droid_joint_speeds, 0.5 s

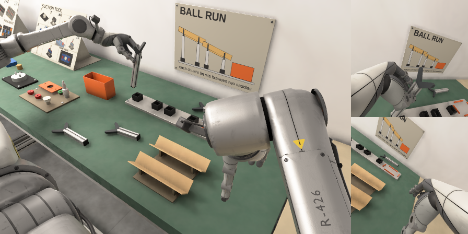R joints -10 91 39 128 -93 82 -144, 409 -385 981, 0 0 -100, 100 0 0, 104, tips 9 -10 133, 25 112 135, 7 113 135, -11 113 131. L joints 58 69 -43 90 -81 44 -133, 697 199 997, 4 -76 -65, -100 -6 1, 14, tips 16 -36 133, 26 -65 135, 7 -66 135, -11 -47 60. Torso joints 565. Base. Camera 41 -498 1387, 65 49 -58, 61 -79 1

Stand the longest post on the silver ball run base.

[0.00, 0.00, 0.00, 0.00, 0.00, 0.00, 0.00, 0.00, 0.000, 0.000, 0.000, 0.000, 0.000, 0.000, 0.000, 0.000, 0.000, 0.000, 0.000, 0.000, -0.30, -0.01, 0.17, 0.08, 0.21, -0.25, -0.06, 1.00, 0.000, 0.000, 0.000, 0.000, 0.000, 0.000, 0.000, 0.000, 0.000, 0.000, 0.000, 0.000, 0.000, 0.000, 0.000, 0.000]
